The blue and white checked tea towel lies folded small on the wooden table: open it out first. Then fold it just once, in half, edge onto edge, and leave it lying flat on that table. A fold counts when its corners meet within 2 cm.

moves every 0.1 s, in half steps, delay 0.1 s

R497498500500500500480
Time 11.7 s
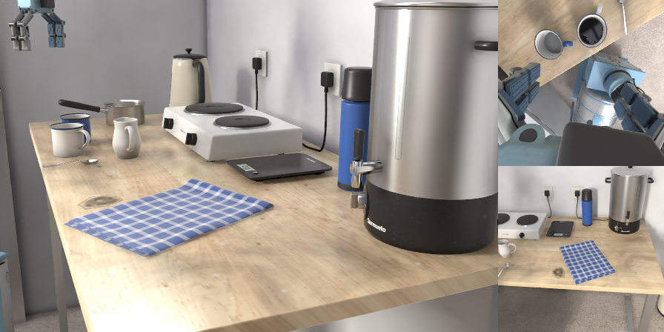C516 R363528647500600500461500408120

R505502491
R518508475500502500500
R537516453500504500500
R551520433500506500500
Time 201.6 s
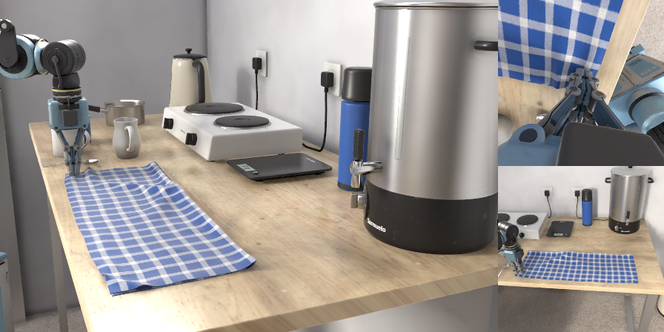C516 R397588583500600501406500467004

R543456512
R567462520
R584466525499502498500
R589474528
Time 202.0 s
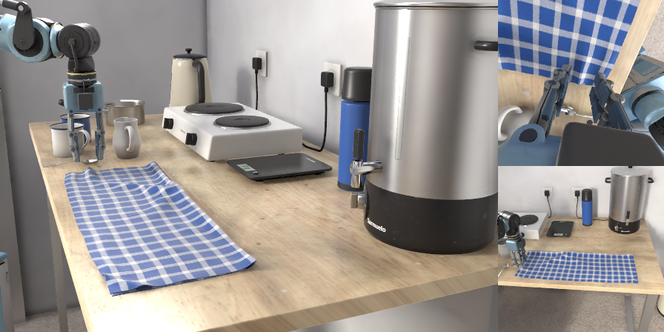C516 R408581586500600500406500467040

R588482527
R584498528
R579510529
R575516530
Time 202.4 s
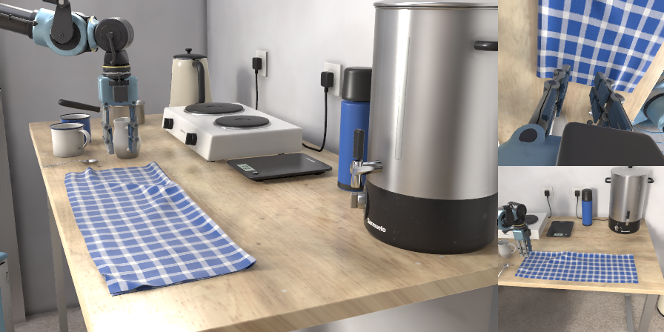C516 R428580592500600500405500468040

R572518527
R560514524
R543510519
R522504511
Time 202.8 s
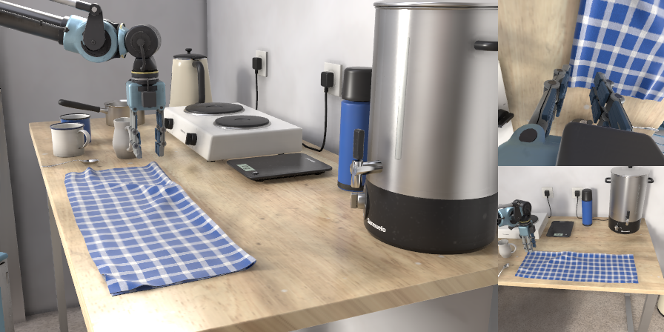C516 R441583597500600500405500468040

R507500502
hold
hold
R496512501
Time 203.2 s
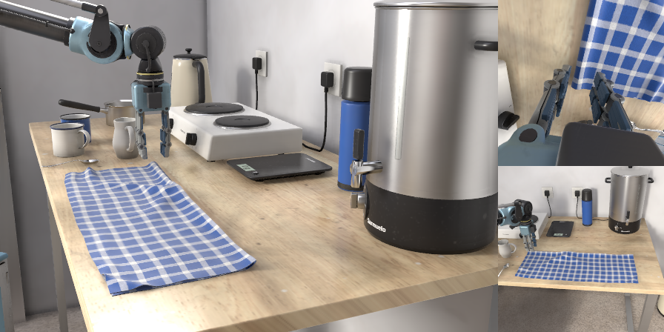C516 R442583597500600500405500468040

R496526501
R497530503
R498526501
R498516501
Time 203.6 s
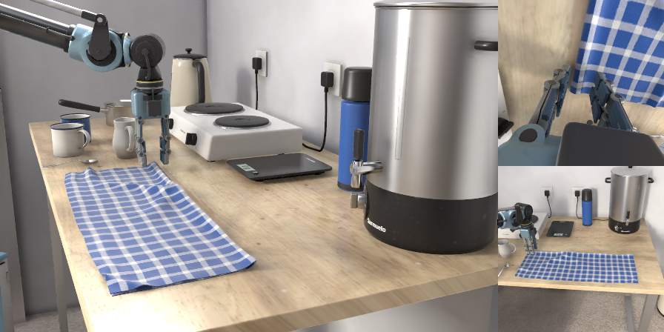C516 R442590597500600500405500468040

hold
hold
hold
R503498503498498501488
R508498504498498501474
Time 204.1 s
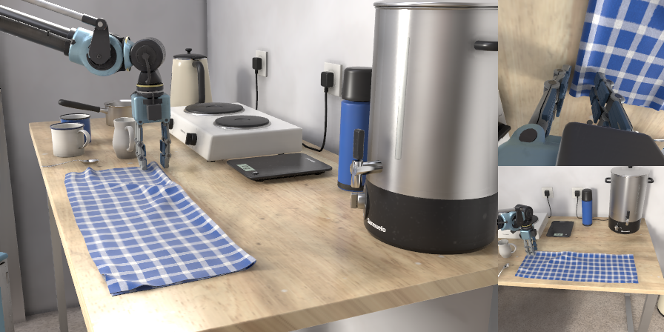C516 R442590597500600500406500467040

R512498506
R509498505500500500475
R508498507
R507498505
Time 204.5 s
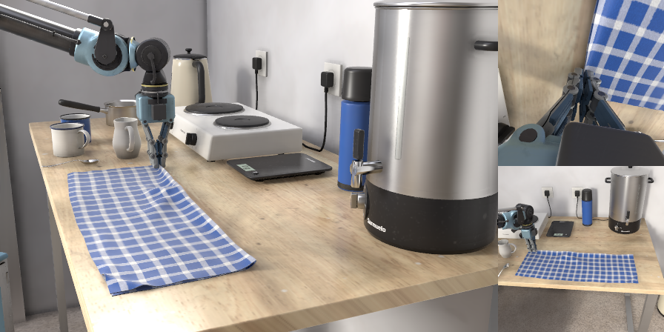C516 R445591598500600499406499467003

hold
R501498502
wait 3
R497498503
R499500508
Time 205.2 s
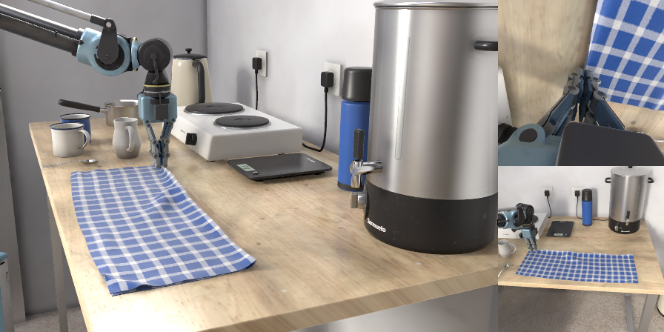C516 R446591598500600499406500467002

R501500514502502499500
R503498513
hold
hold
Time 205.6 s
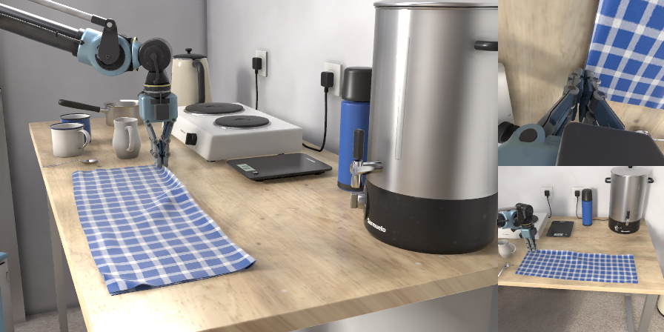C516 R446591600500600500405500467002

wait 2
R501500502500500500516
R504500502
R505500503
R505496503
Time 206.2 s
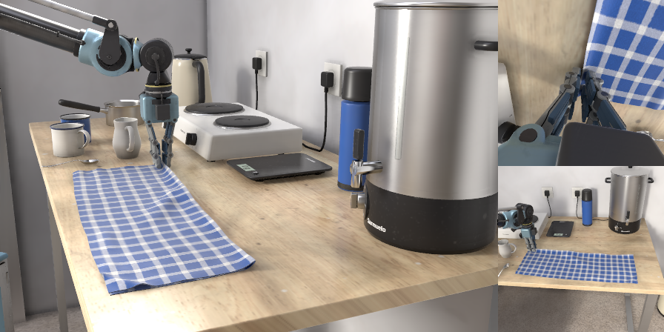C516 R447591600500600500405500467019

R507496505
R509498505
R513500507
R517500509
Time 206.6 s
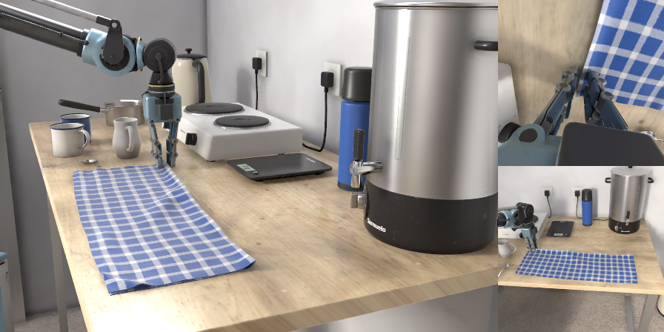C516 R449591601500600500405500468019

R513498507
hold
hold
hold
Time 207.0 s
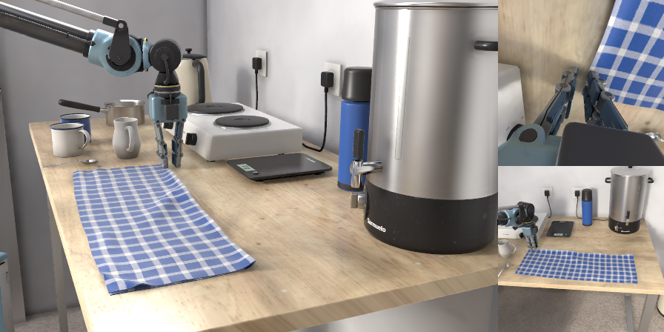C516 R451591602500600500405500468019

hold
R497500500
R497502500
R498504501
R498504501
R498498501
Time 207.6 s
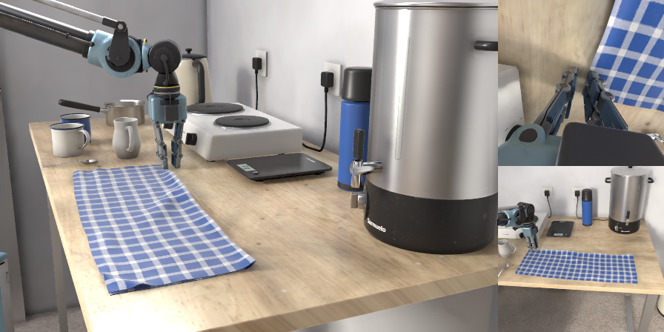C516 R451592602500600500405500468019

hold
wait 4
R498480501
R497464497
R497458480
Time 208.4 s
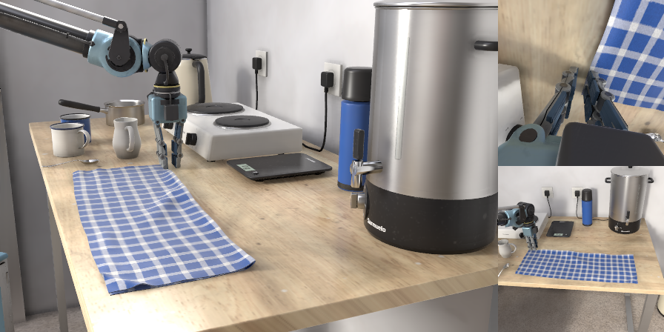C516 R451589602500600500405500467019

R498464456
R497472433
R495480417
R494484413
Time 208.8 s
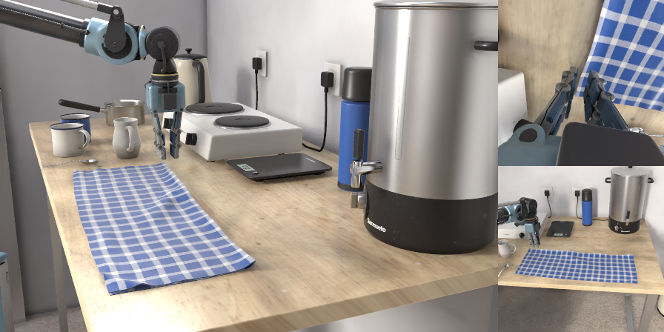C516 R451583592500600501405500468019

R495486420
R496488437
R497490454
R497494477497498500500
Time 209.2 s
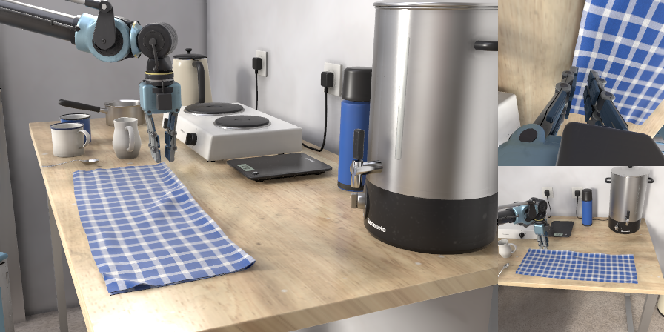C516 R450581577500600501405500468019

hold
hold
hold
hold
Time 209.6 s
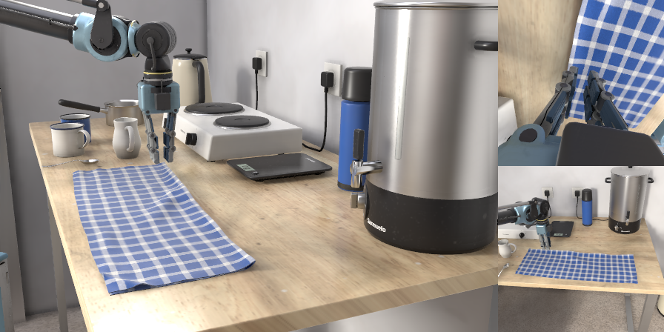C516 R450581574500600500406500467019

R496516501500500500482
R496532501
R497542500500502500500
R500538503
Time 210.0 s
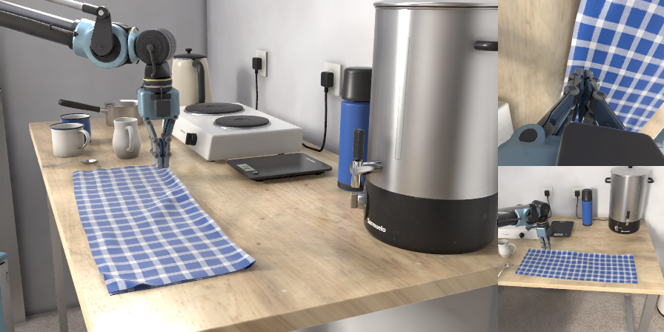C516 R450585574500600500406500467000

R509526505
R519514511
R522506511
R522502511
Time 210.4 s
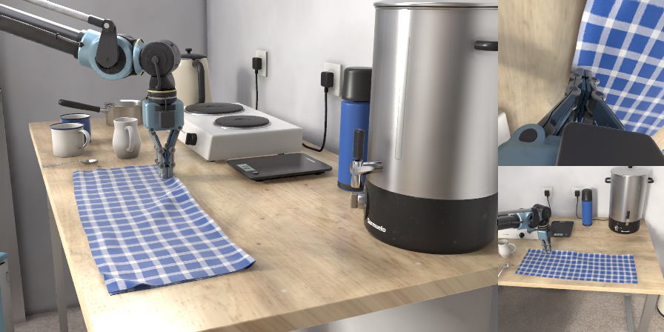C516 R453591576500600500405500468000

R523498510
R520498509
R511498507
hold
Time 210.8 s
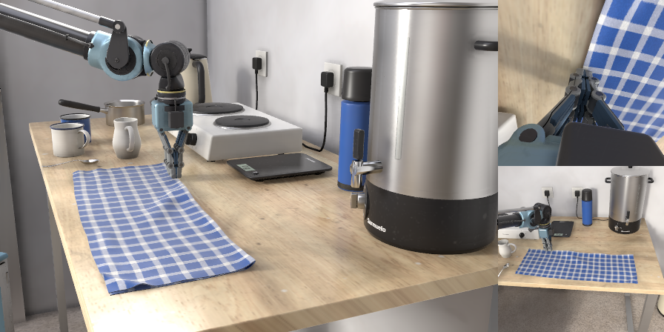C516 R457591577500600500405500468000

hold
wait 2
R497502500
R497504500
R500504500
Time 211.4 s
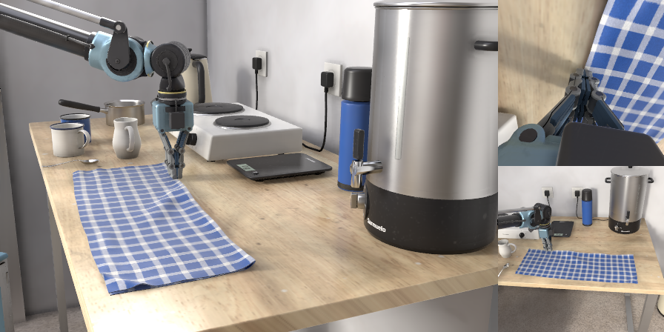C516 R457592577500600500405500468000

R500504500
R498504501
R498498501
hold
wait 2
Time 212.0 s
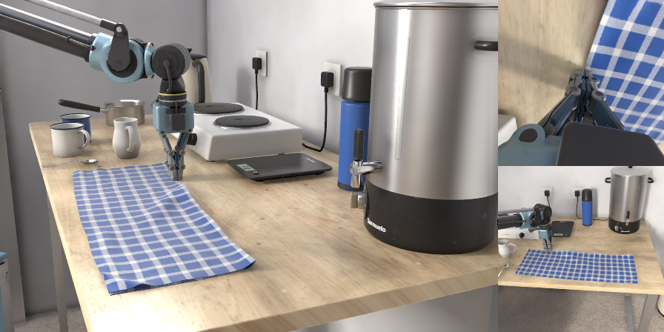C516 R457593577500600500405500468000

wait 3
R499476498
R497458490
R496458460
R497474426
R498486402
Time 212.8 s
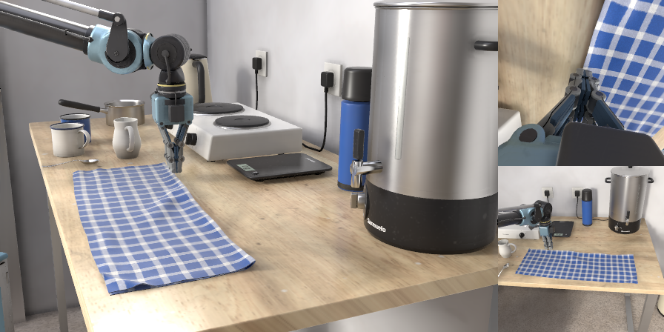C516 R457586572500600500405500468000

R497490397
R497494416500500500500
R495494440
R498496468
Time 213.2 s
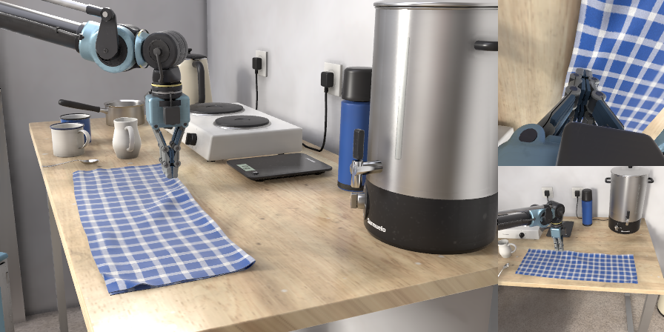C516 R457585554500600501405500468000

hold
hold
hold
R489500483
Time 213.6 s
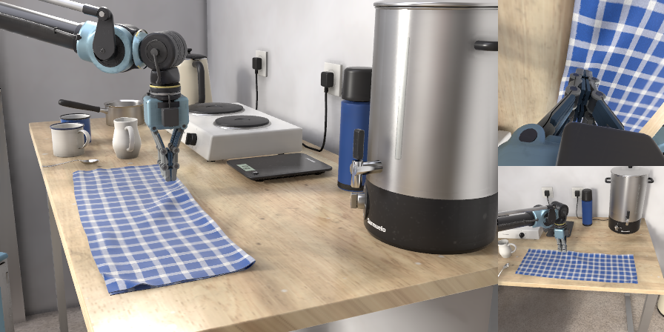C516 R457585550500600501405500467000

R481504467499498498500
R477508455
R479512455
R487518462
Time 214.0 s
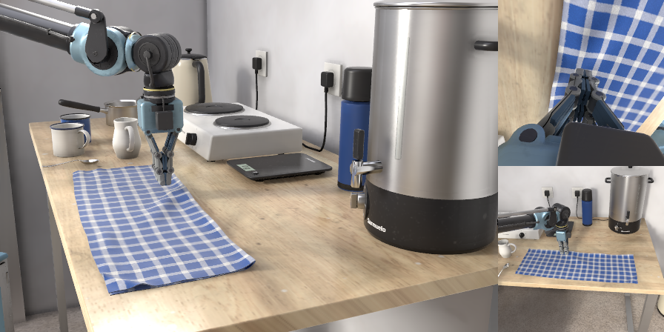C516 R453586543500600500406500467000

R500522477
R513518494
R522510505
R527504514
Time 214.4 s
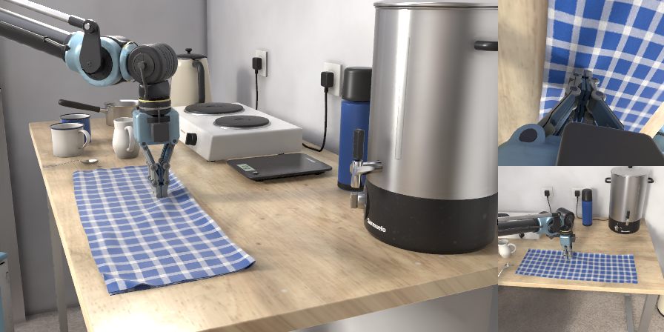C516 R454590539500600500406500467000

R527500517
R526498520
R527498517
R525498516
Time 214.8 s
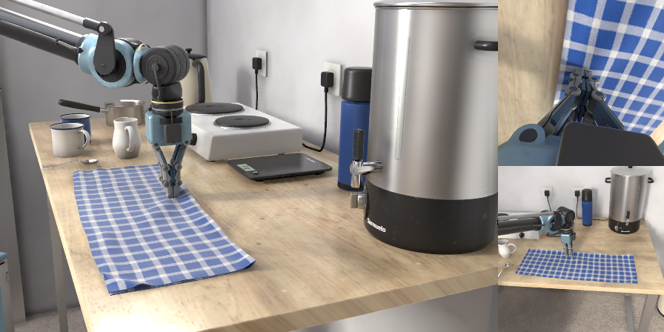C516 R460591542500600500406500467000

R522498515
R524498517
R522498515
R513498510
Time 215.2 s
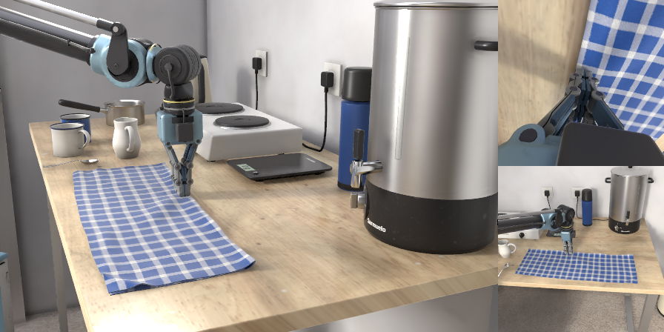C516 R466591545500600500406500467000

hold
hold
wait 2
R497500500
R497502500
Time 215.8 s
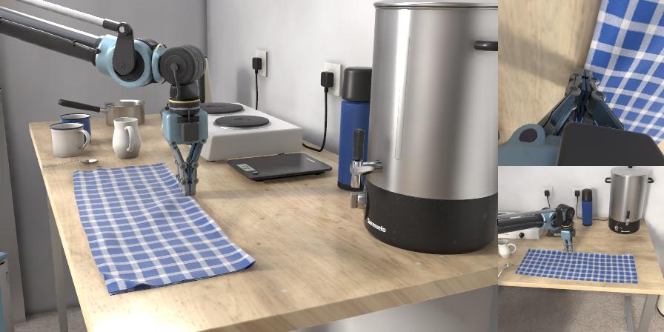C516 R467592546500600500406500467000

R498504501
R498504501
R498506501
R498498501
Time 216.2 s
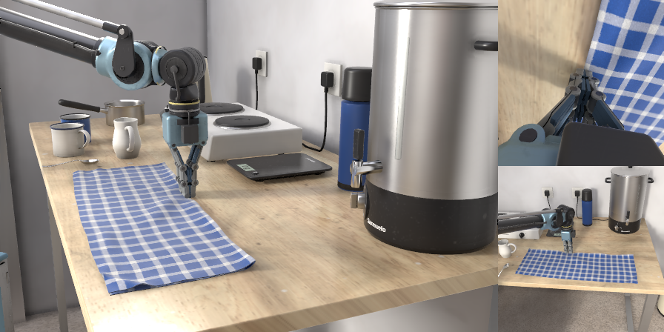C516 R467593546500600500406500467000

hold
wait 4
R500478500
R499456498500500500540
R497442493500500500540
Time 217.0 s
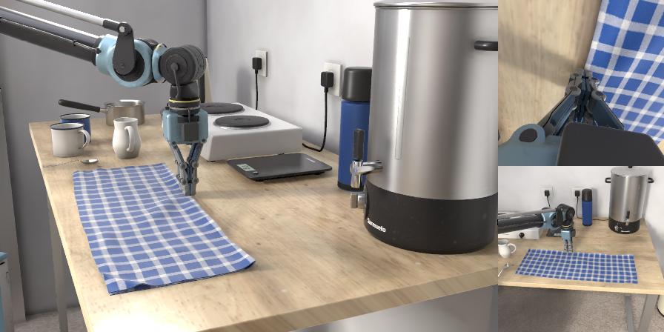C516 R467589546500600500406500467000

R497440480500500500540
R495436455500500500540
R495432433500498500540
R491434415499498498540
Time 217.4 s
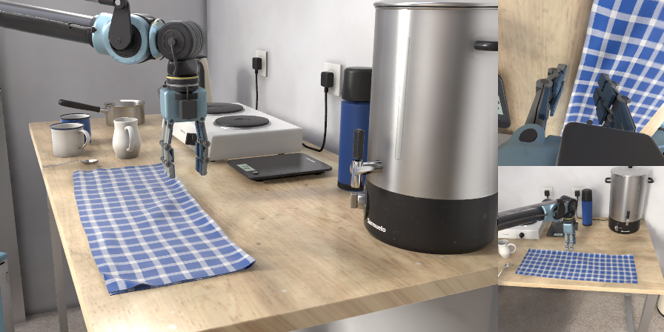C516 R466576537500600500406500466065

R491436405499498498540
R490440401500498500532
R493444398498498501500
R490446398497498500500
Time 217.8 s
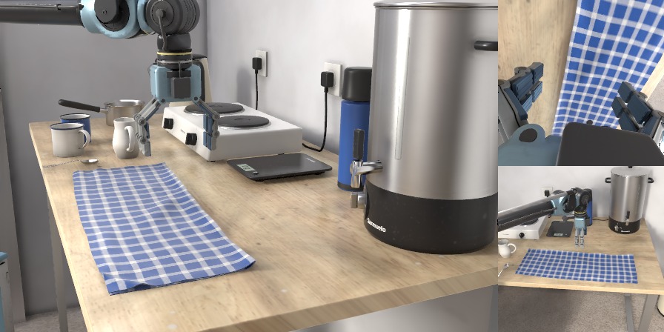C516 R465563517500600500406500465120

R491448399499496498500
R491450402
R492454409
R492462429497498500500
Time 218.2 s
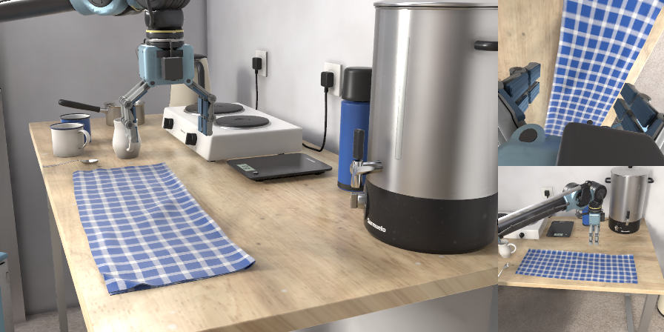C516 R463553497500600501407500463120

R494474451
R496486475
hold
hold
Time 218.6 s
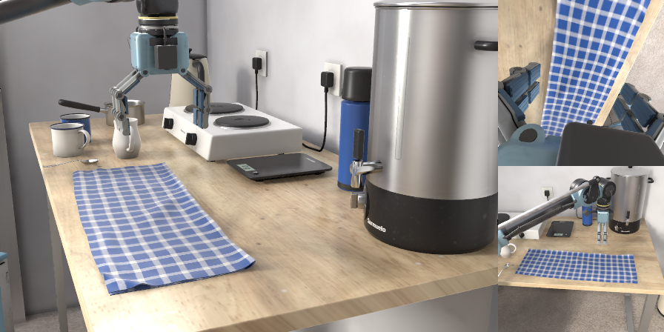C516 R462550490500600500407500462120

hold
hold
hold
hold
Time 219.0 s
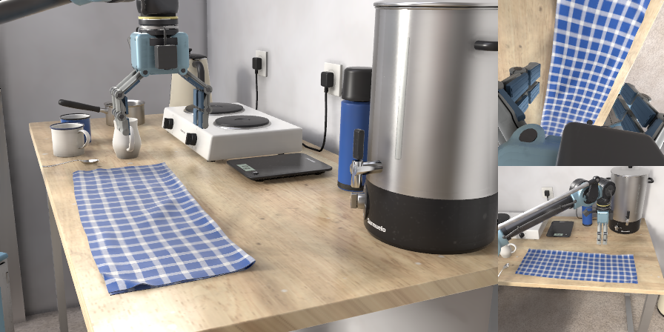C516 R462550490500600500407500462120

hold
hold
hold
hold
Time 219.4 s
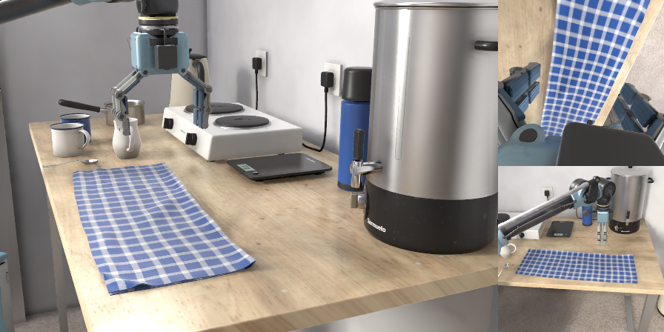C516 R462550490500600500407500462120

done
